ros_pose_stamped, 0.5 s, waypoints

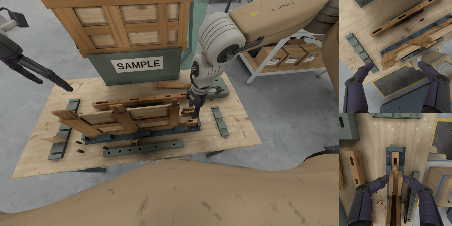R 340 -141 170, 1 -1 -100, -100 2 -1, 21, tips 0 -18 145, 0 19 146. L 379 302 360, 2 -10 -99, -43 -90 8, 103, tips 0 60 146, 0 -60 147. Base. Camera 103 -7 608, 48 -7 -88, -13 -99 0
right_pose: {position: {x: 0.3402, y: -0.1415, z: 0.1704}, orientation: {x: 0.700, y: -0.714, z: 0.004, w: 0.000}}
right_gripper: {position: 0.0211}
right_thumb: {thumb_x: 0.0000, thumb_y: -0.0185, thumb_z: 0.1450}
right_index: {index_x: 0.0000, index_y: 0.0192, index_z: 0.1458}
left_pose: {position: {x: 0.3791, y: 0.3020, z: 0.3604}, orientation: {x: 0.974, y: -0.222, z: 0.023, w: 0.048}}
left_gripper: {position: 0.1033}
left_thumb: {thumb_x: 0.0000, thumb_y: 0.0602, thumb_z: 0.1459}
left_index: {index_x: 0.0000, index_y: -0.0598, index_z: 0.1470}
base: {forward: 0.0000, left: 0.0000, turn_left: 0.000}

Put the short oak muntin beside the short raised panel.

right_pose: {position: {x: 0.3407, y: -0.1350, z: 0.1664}, orientation: {x: 0.710, y: -0.705, z: -0.006, w: -0.007}}
right_gripper: {position: 0.0072}
right_thumb: {thumb_x: 0.0000, thumb_y: 0.0066, thumb_z: 0.1322}
right_index: {index_x: 0.0000, index_y: -0.0189, index_z: 0.1248}
left_pose: {position: {x: 0.3790, y: 0.3019, z: 0.3605}, orientation: {x: 0.974, y: -0.221, z: 0.023, w: 0.052}}
left_gripper: {position: 0.1035}
left_index: {index_x: 0.0000, index_y: -0.0600, index_z: 0.1470}
base: {forward: -0.0004, left: -0.0003, turn_left: -0.001}
